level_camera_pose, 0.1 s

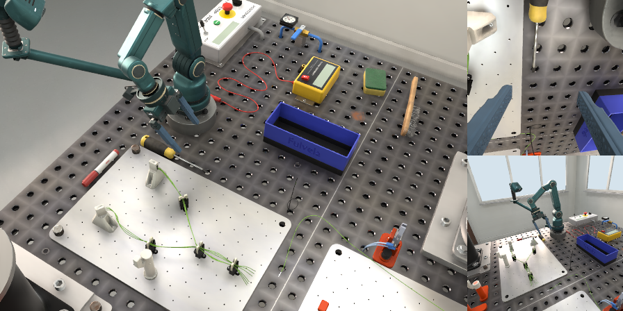R -90 891 804, 44 90 0, 45 -22 87, 80. Camera 1020, 3 77 64, 100 -4 0
R478723451544590500545478587080

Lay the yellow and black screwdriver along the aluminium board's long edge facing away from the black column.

R480718450545589501543477587080
